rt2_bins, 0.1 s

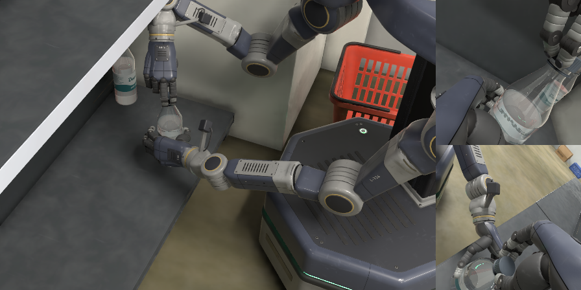R 399 -358 247, -1 1 -100, 37 93 0, 22, tips 15 26 125, 24 62 126, 6 64 125, -10 43 56, -22 42 51. L 398 -368 121, -31 -89 -34, -94 33 0, 71, tips 15 -4 124, 21 -89 125, 4 -91 125, -12 -91 122, -28 -93 108. Camera 776 730 1224, -30 -64 -70, -92 39 4

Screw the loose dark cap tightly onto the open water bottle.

0 128 128 128 128 128 128 237 128 128 128 128 128 128 128 128 128 128 128 128 128 128 128 128 128 128 128 128 128 85 128 131 128 128 129 128 128 129 128 128 129 128 128 130 128
